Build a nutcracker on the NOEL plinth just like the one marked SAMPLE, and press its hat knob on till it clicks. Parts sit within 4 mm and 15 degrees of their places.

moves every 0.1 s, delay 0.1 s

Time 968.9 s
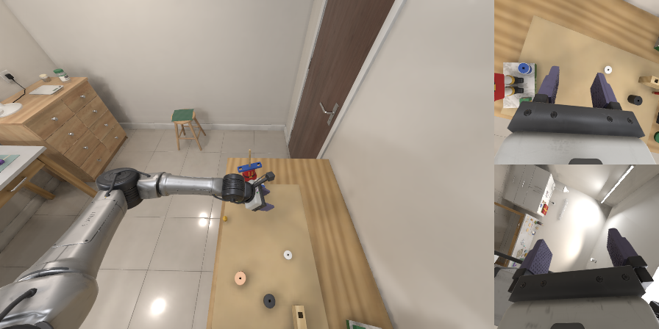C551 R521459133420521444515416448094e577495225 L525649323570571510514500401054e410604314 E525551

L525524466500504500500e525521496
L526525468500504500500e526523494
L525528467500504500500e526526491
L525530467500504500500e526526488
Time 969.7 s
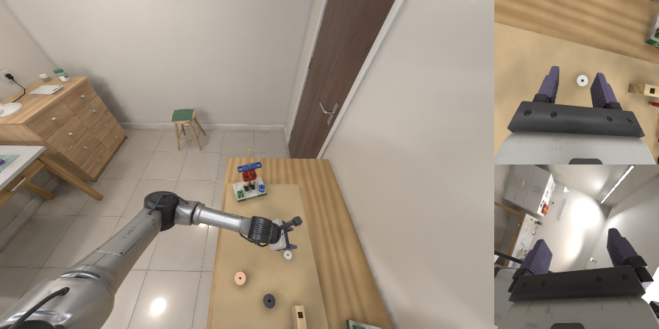C551 R521459133420521444515416448094e577495225 L547674295571570502503500400054e433625306 E525551

L509528484
L505525489500502500500
L503518494
L501511497
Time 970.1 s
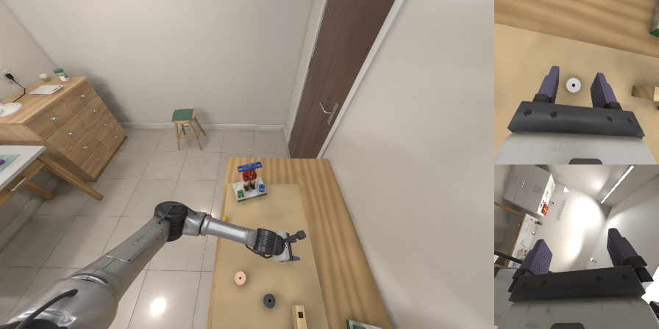C551 R521459133420521444515416448094e577495225 L551686288571570499499500400054e439632300 E525551

L500506498
L500503499
hold
hold
hold
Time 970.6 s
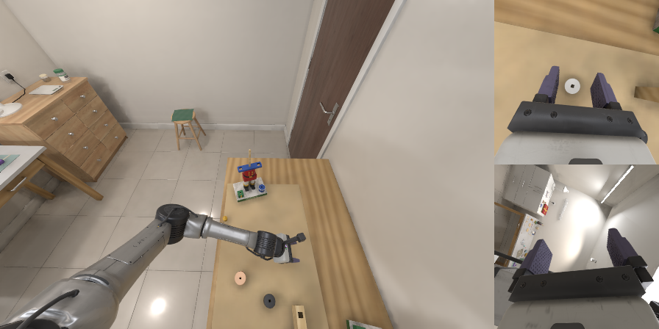C551 R521459133420521444515416448094e577495225 L551688288571570499499500400054e440634299 E525551

L499505501500501500500
L498511501
L499518500500501500500
L499522499e505504496
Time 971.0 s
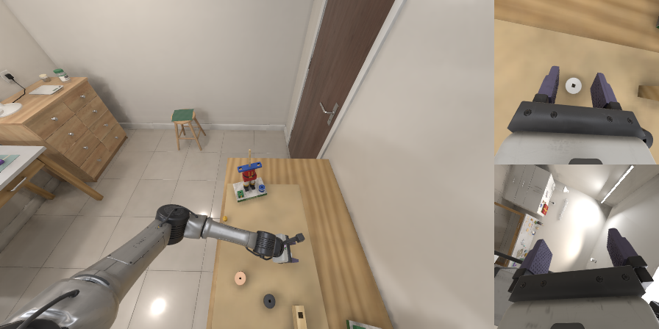C551 R521459133420521444515416448094e577495225 L550692288571570499498500400054e440634298 E525551

L500521500
L500518501
L500512500
L500507500
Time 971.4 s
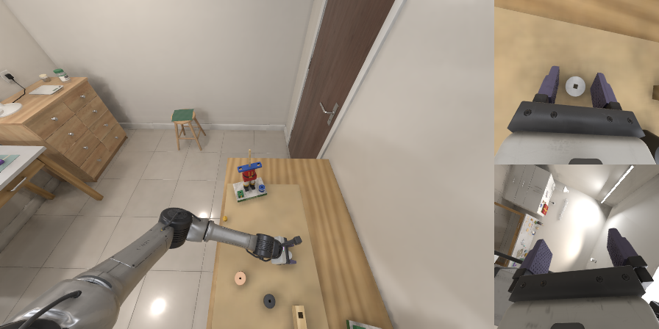C551 R521459133420521444515416448094e577495225 L550700288571570498497500400054e442636296 E525551

hold
hold
L500500500500500500476
L500500500
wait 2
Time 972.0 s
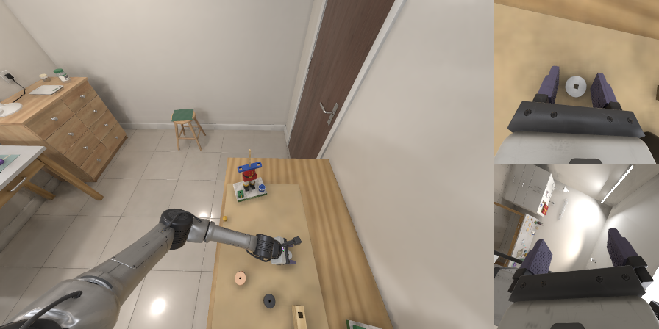C551 R521459133420521444515416448094e577495225 L551702288571570498497500400054e442637296 E525551

hold
hold
L500499500
L500494500
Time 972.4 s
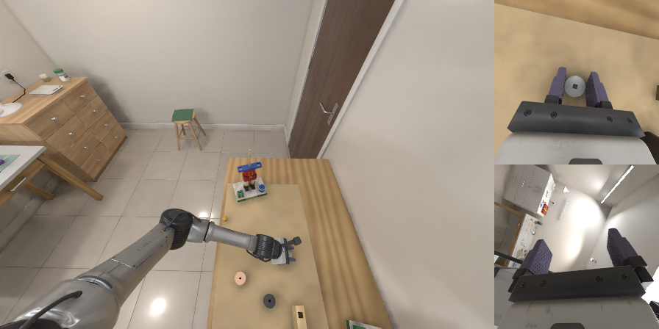C551 R521459133420521444515416448094e577495225 L551702288571570498497500400035e442637296 E525551

L500488502
L496481507500499500500
L493477511500498500500
L491480512500498500500
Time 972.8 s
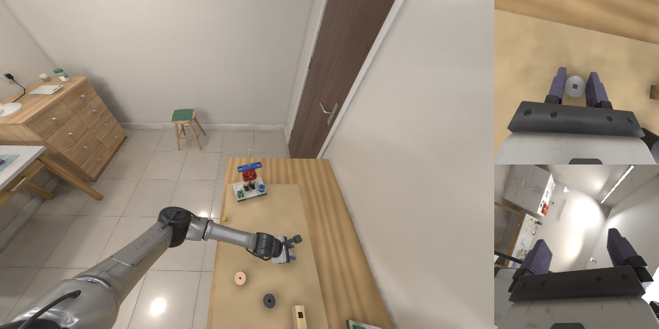C551 R521459133420521444515416448094e577495225 L550696289571570499498500400035e440635298 E525551

L492485510500498500500
L496492506
hold
hold
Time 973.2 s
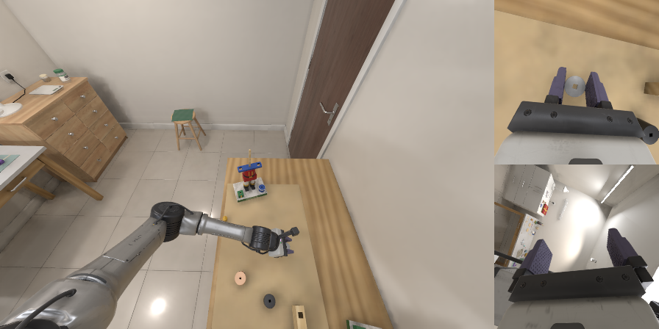C551 R521459133420521444515416448094e577495225 L547690293571570501501500400035e436633300 E525551

hold
L495494506500499500500e495494505
L490486513500497500500e489489508
L485480521500496500500
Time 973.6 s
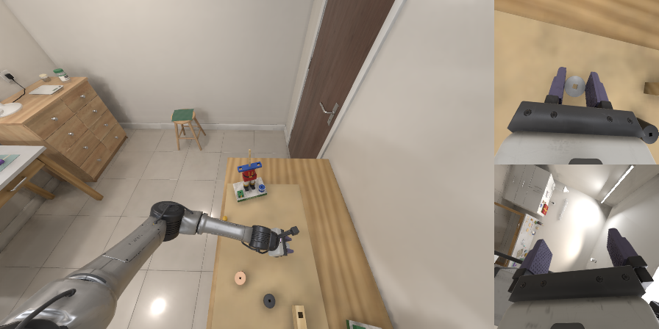C551 R521459133420521444515416448094e577495225 L546689294571570501501500400035e435632301 E525551

L482476527500496500500
L480471532500496500500
L480468534500495500500
L480468533500495500500
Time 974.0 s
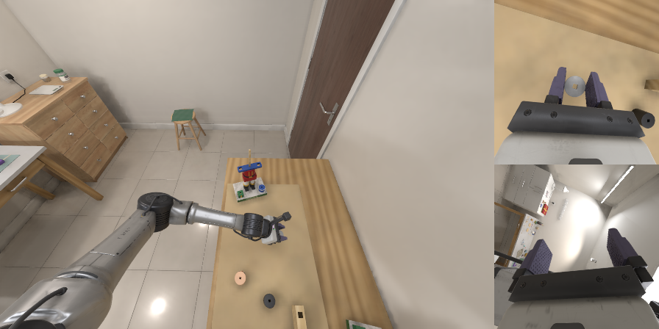C551 R521459133420521444515416448094e577495225 L539678305571570506507501400035e427624306 E525551

L480469532500495500500e479474512
L479469532500494500500e479473511
L478469533500494500500
L477469532500495500500
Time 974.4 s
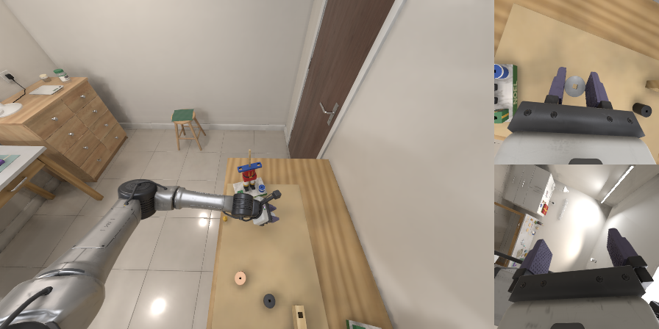C551 R521459133420521444515416448094e577495225 L529664320570570512516500401035e417613311 E525551

L476470532500495500500
L475468534500495500500
L475467535500495500500
L477468534500494500500
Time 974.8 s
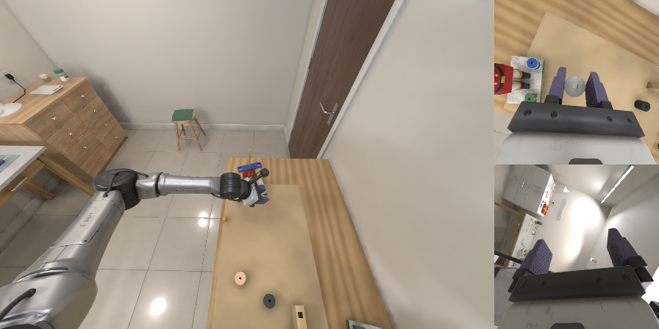C551 R521459133420521444515416448094e577495225 L519651334569570517524500403035e408603313 E525551

L478470533500494500500e485477502
L478470534500495500500
L477469535500495500500
L478468536500494500500
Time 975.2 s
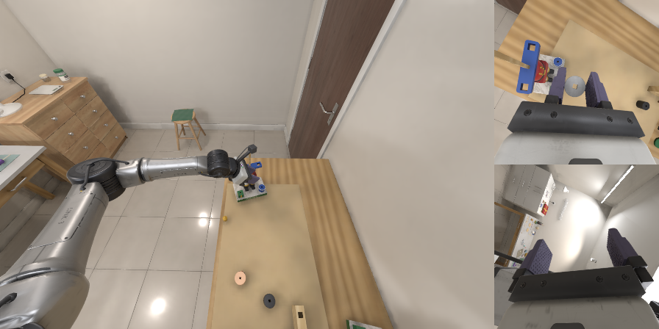C551 R521459133420521444515416448094e577495225 L509636349567570523532500405035e400592314 E525551

L481468537500494500500
L487472535500495501500
L494477530500496500500
L502485520500497500500
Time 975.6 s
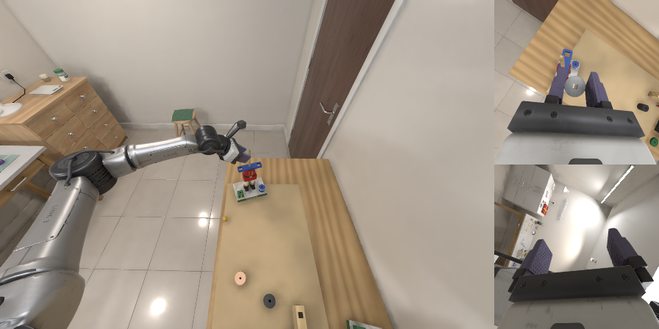C551 R521459133420521444515416448094e577495225 L500623365565571528539500408035e398586314 E525551

L507492512501498500500
L508496507
L504498503500499500500
L501499501
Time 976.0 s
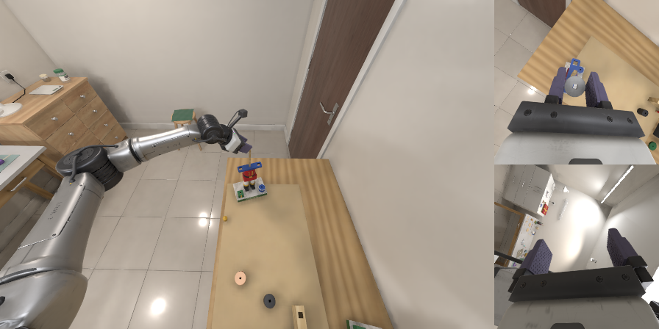C551 R521459133420521444515416448094e577495225 L502618372564570530542501409035e402585316 E525551

L500500500
hold
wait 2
L503500501
L506500503500501500500
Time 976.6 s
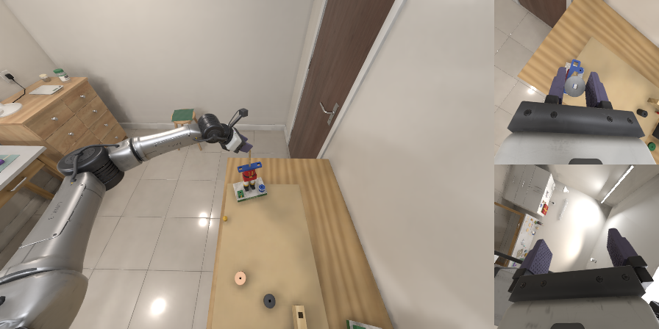C551 R521459133420521444515416448094e577495225 L502618372564570531543500410035e403584316 E525551

L509500504
L509500504
L508501504500501500500
L506503502
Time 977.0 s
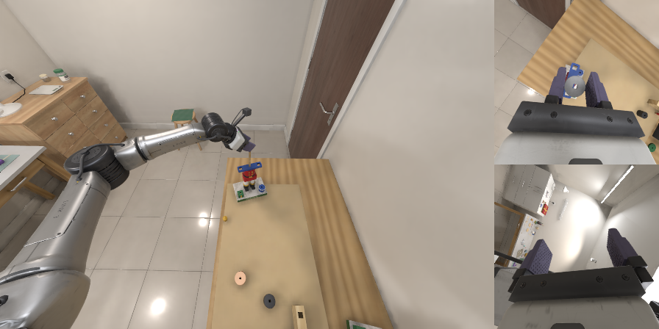C551 R521459133420521444515416448094e577495225 L506618373564570530542500409035e406585318 E525551

L503503501
L502503500
L501504500
L501506500
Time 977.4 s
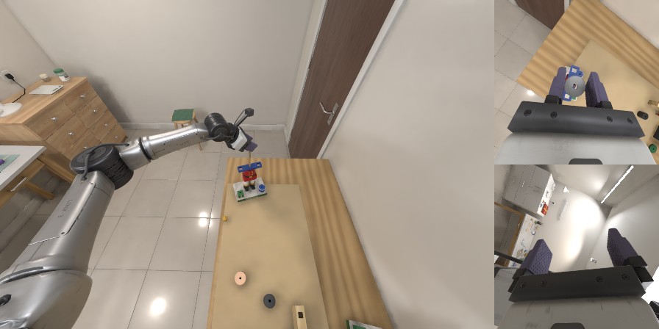C551 R521459133420521444515416448094e577495225 L508619374565570529541500409035e408585318 E525551

L500507499
L500506499
L500503500
hold
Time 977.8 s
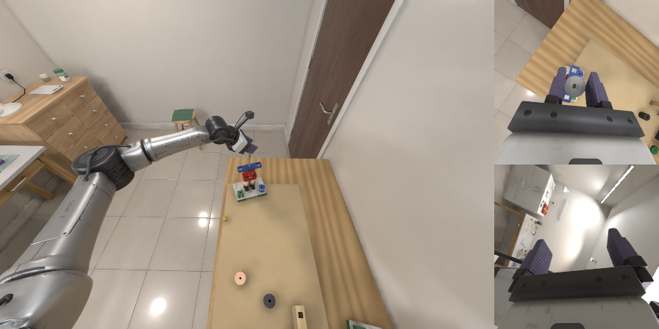C551 R521459133420521444515416448094e577495225 L508622374565570529541500409035e408587318 E525551

hold
L500506500
L500512500e501502500
L500520500e501505499
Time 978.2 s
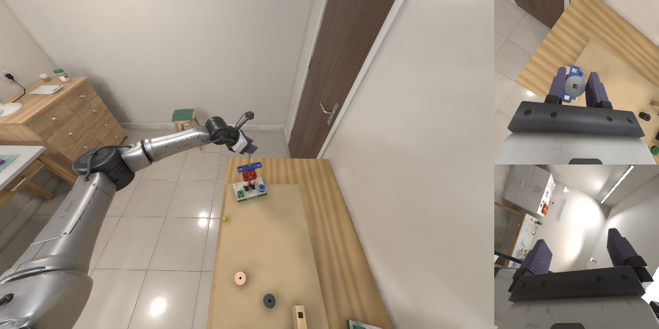C551 R521459133420521444515416448094e577495225 L508623374565570529541500409035e408587318 E525551

L500526501
L500533501
L500536500
L500534499
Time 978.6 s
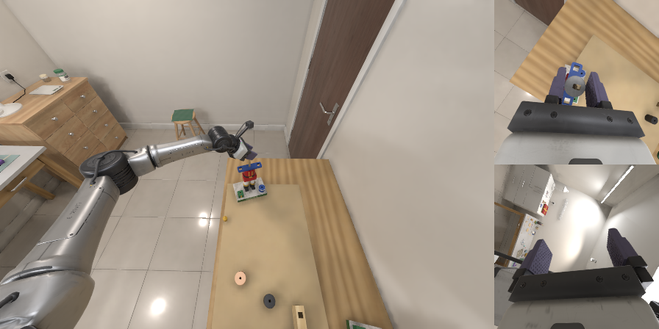C551 R521459133420521444515416448094e577495225 L508635374565571529541500409035e410592317 E525551

L500530498
L499523499
L499516500
L499510500
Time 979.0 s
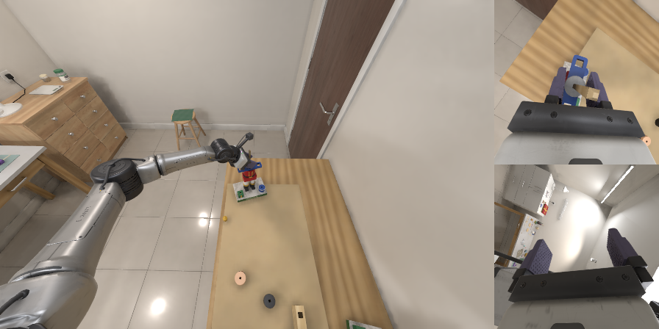C551 R521459133420521444515416448094e577495225 L508648374565570529541500409035e411598316 E525551

L499505500
L500502500
hold
hold
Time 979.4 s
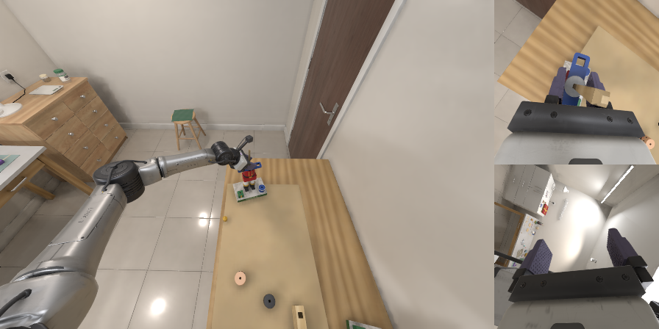C551 R521459133420521444515416448094e577495225 L508650374565570529541500409035e412599316 E525551

hold
L499502499500500500514
L499502499500500500509
hold
hold
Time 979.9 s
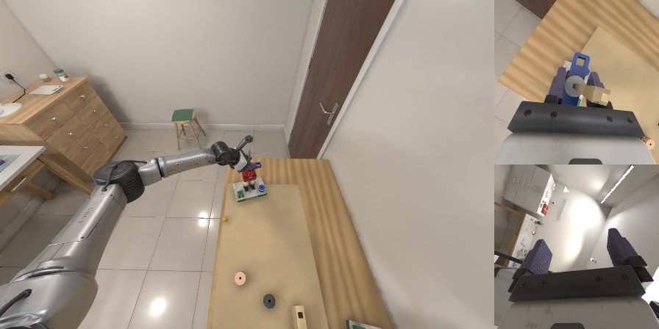C551 R521459133420521444515416448094e577495225 L508650374565570530541500409040e411599316 E525551

hold
hold
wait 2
L498498499
L494495497
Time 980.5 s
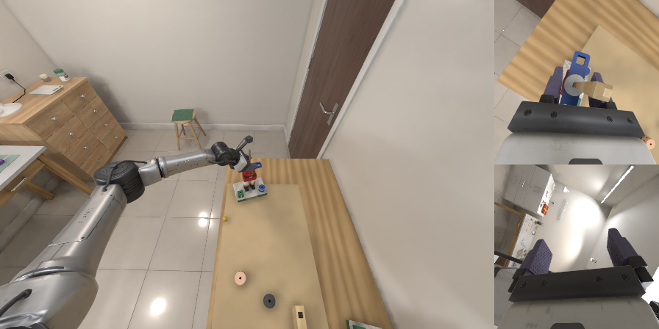C551 R521459133420521444515416448094e577495225 L508651374565570529541500409044e412599316 E525551

L489492493
L483490487
L480489479500502501500
L481489468499505501500e470488491
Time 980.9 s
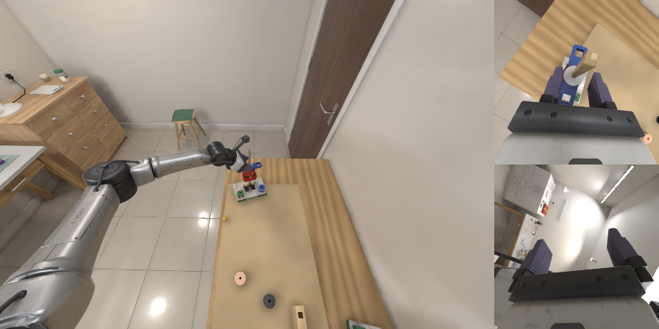C551 R521459133420521444515416448094e577495225 L503647370565570530541501409044e405597314 E525551

L490492457499507501500
L502499449499508502500
L513505445499509502500
L519508446499509502500
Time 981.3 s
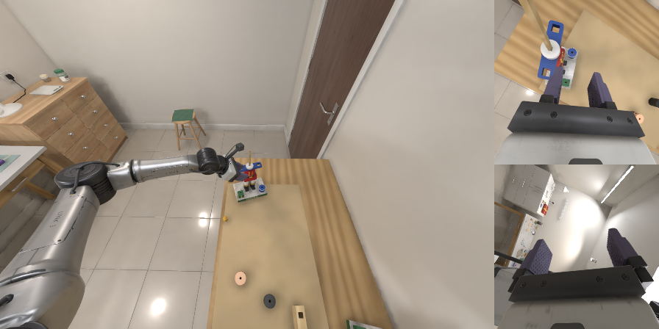C551 R521459133420521444515416448094e577495225 L499644353565572523533501405044e395594311 E525551

L521510447499509502500
L523511447499509502500e513510503
L523511447499509502500
L520508449499509502500
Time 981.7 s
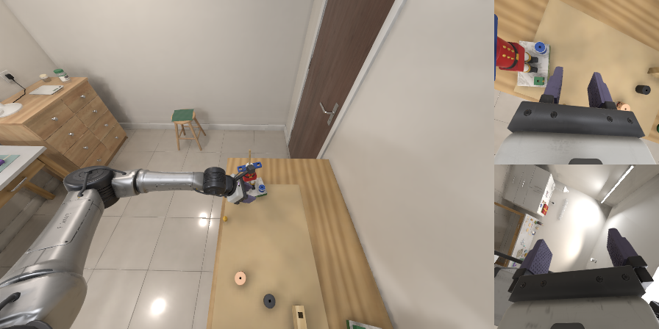C551 R521459133420521444515416448094e577495225 L507649329566574514520500402044e398598311 E525551

L518509449499509502500
L519510450500509502500
L520510451500509502500
L520510452500509502500e526516502
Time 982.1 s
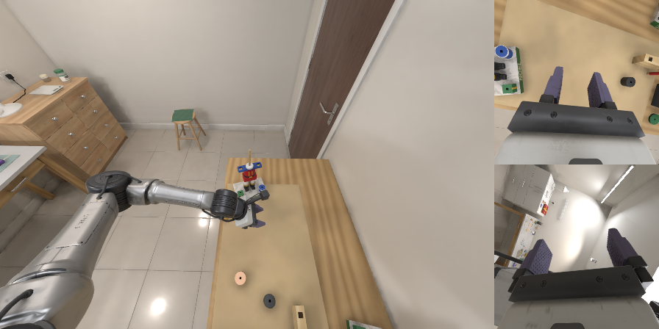C551 R521459133420521444515416448094e577495225 L516653307565576504506501400044e406606311 E525551

L519511451500509502500e529516501
L519511451500509502500e531519499
L519511449499509502500e533521496
L520511450499509502500e535521494
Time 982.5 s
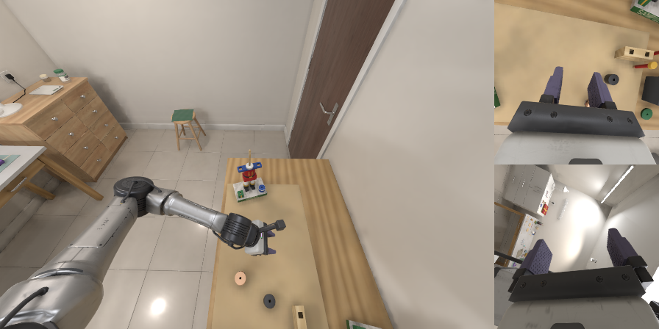C551 R521459133420521444515416448094e577495225 L524657285562578496493501400044e418614311 E525551

L520510450500509502500e538520492
L520509450501509502500e540519491
L520509448501509502500e542519488
L520510448500509502500e542519484
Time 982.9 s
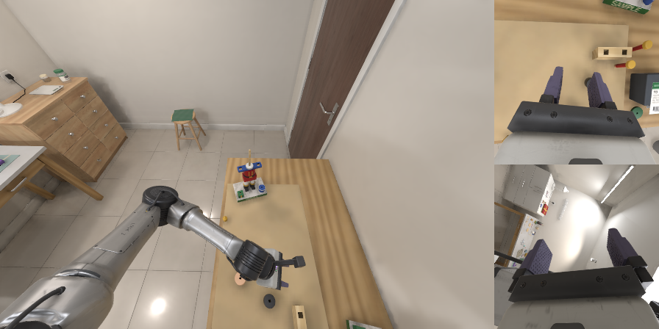C551 R521459133420521444515416448094e577495225 L533662263559580488479500402044e435623308 E525551

L520511448500509502500e542518481
L520509450500509502500e543515480
L520509449501509502500e543514478
L519509448501509502500e542513474
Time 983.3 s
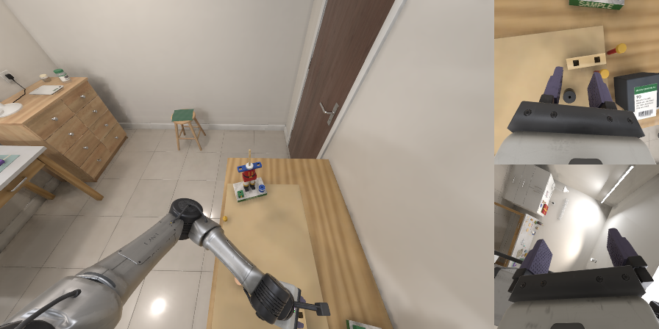C551 R521459133420521444515416448094e577495225 L542666240554582480466500406044e454630300 E525551

L518509449500508502500e539511473
L516509453500508501500
L513508461501507501500
L510506468501506501500
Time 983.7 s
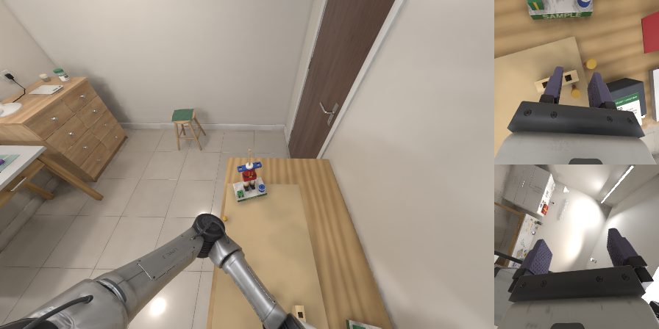C551 R521459133420521444515416448094e577495225 L550670218549583475454500411044e471635288 E525551

L508505475500505501500
L505504484500503501500
L503502491
L501500496
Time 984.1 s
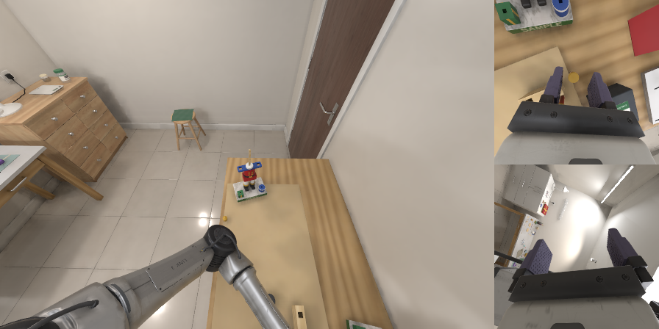C551 R521459133420521444515416448094e577495225 L554673207545585472448500415044e479637281 E525551

L501500499
L500500500
hold
L500500500
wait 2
L501505501
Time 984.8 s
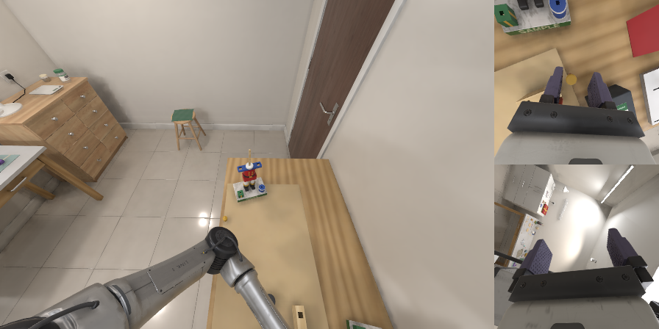C551 R521459133420521444515416448094e577495225 L554673206545585472448500415044e480637280 E525551

L502511502500501500500
L501517502
L500521502
L499521501
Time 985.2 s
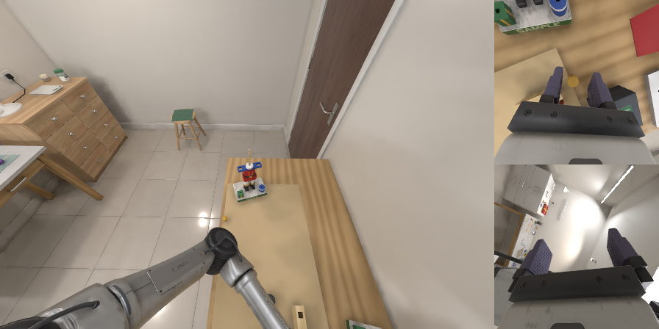C551 R521459133420521444515416448094e577495225 L555677206545585472447500415044e479638279 E525551

L500517501
L500511501
L500506501
hold
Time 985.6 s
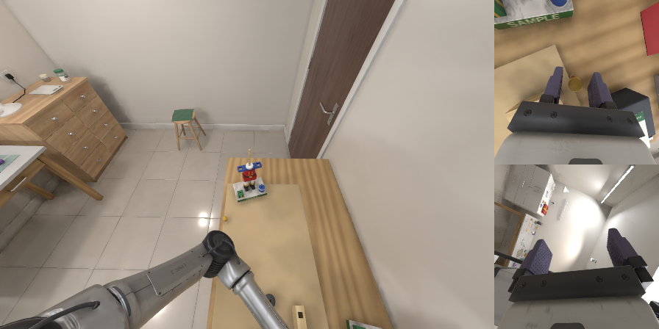C551 R521459133420521444515416448094e577495225 L555685207545585472447500415044e477640278 E525551

hold
L501500500500500500475
hold
L500500500
hold
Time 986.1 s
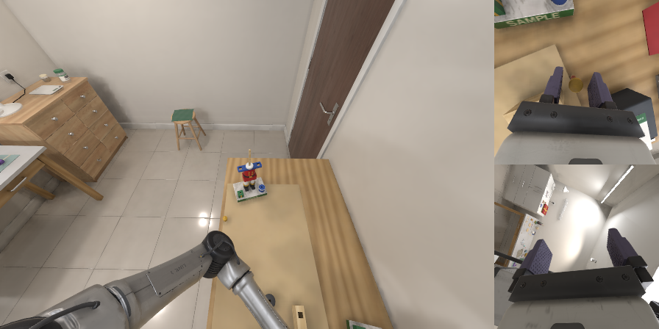C551 R521459133420521444515416448094e577495225 L555685207545585472447500415044e477640278 E525551

hold
hold
hold
hold
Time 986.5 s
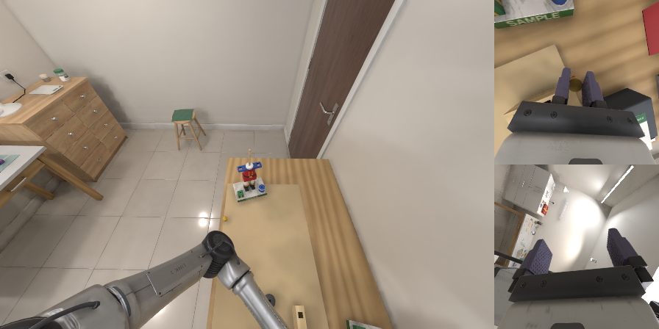C551 R521459133420521444515416448094e577495225 L555685207545585472447500415022e477640278 E525551

L500499500
L500494500
L500488501
L500480502e505491507
L500474503e506489509
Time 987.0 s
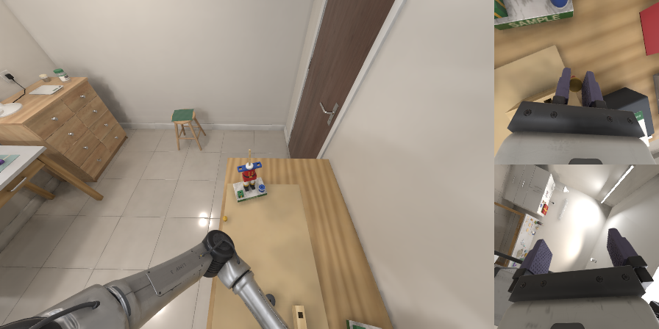C551 R521459133420521444515416448094e577495225 L555683207545585472447500415022e477640278 E525551

L500475505500499500500e504491509
L500481506500498500500
L500490505
L500497502
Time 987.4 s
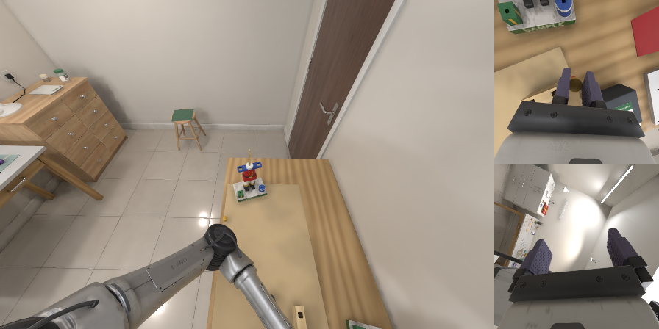C551 R521459133420521444515416448094e577495225 L555673209546585472448500414022e479636282 E525551

hold
hold
L500491503500499500500
L501481509500497500500
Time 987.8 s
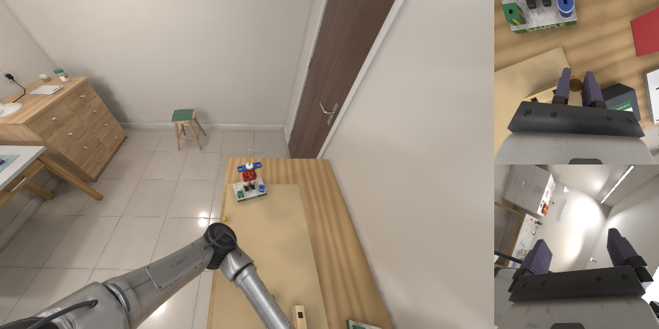C551 R521459133420521444515416448094e577495225 L555672210546585473448500414022e479636283 E525551

L500474520500495500500
L498472530500494500500
L495475539500492500500
L494479544500491500500
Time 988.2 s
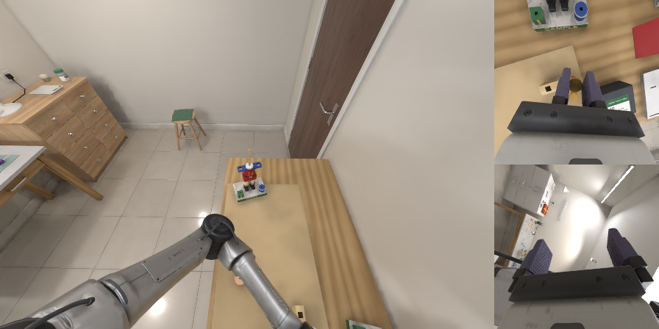C551 R521459133420521444515416448094e577495225 L554660220548584476456500410022e477632288 E525551

L494482548500492500500
L495484551500492500500
L496486551500492500500e476482524
L496488550501491500500
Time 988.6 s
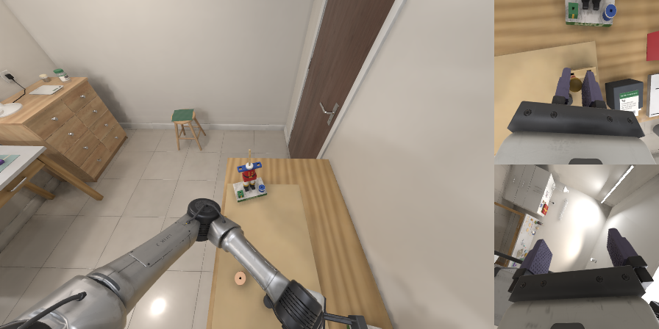C551 R521459133420521444515416448094e577495225 L551652241551584482468500405022e467626299 E525551

L495490551501491500500
L494491551500492500500
L494490551500492500500
L494490551500491500500
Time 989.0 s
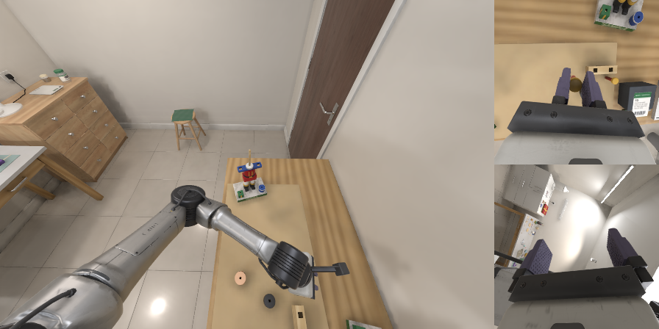C551 R521459133420521444515416448094e577495225 L549648264552584489480500402022e456619308 E525551

L493490550500491500500
L492490551500491500500
L488490550500492500500
L484489547500492500500e474484510
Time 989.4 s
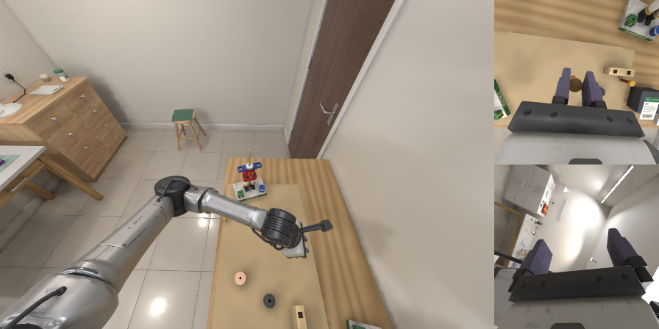C551 R521459133420521444515416448094e577495225 L546643286553584496493500400022e446613313 E525551

L481489547501492500500e473483509
L480489548501492500500
L477489546500493500500
L474489544500495500500
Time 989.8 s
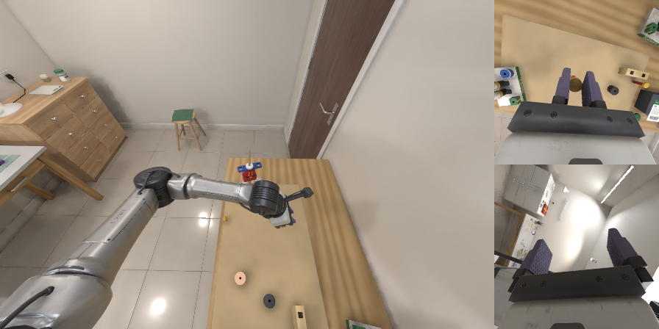C551 R521459133420521444515416448094e577495225 L537638307554584503505501400022e434607317 E525551

L473488543500497500500
L473488543
L473487542
L471487542
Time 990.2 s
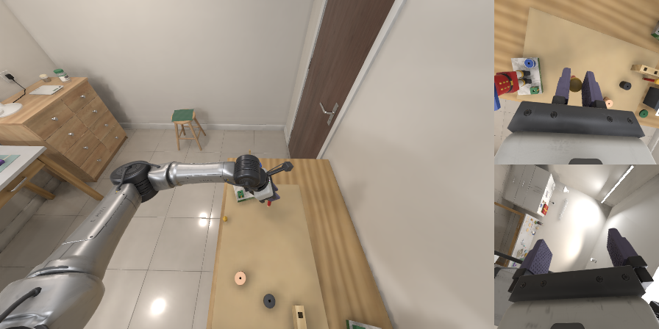C551 R521459133420521444515416448094e577495225 L525633326553584505509500400022e421601317 E525551

L470488541
L470490541
L471491541
L471491542
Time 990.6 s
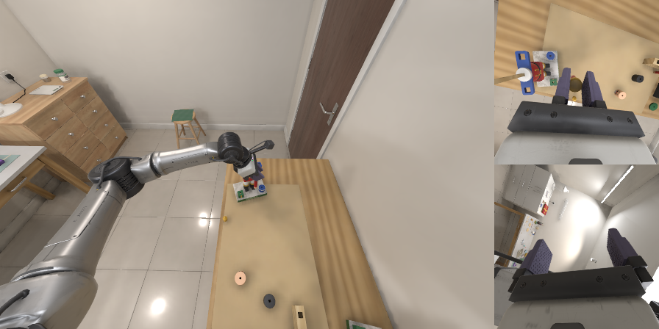C551 R521459133420521444515416448094e577495225 L512628344553584505509500400022e412596317 E525551

L472491542
L473492541
L476497536
L479503530
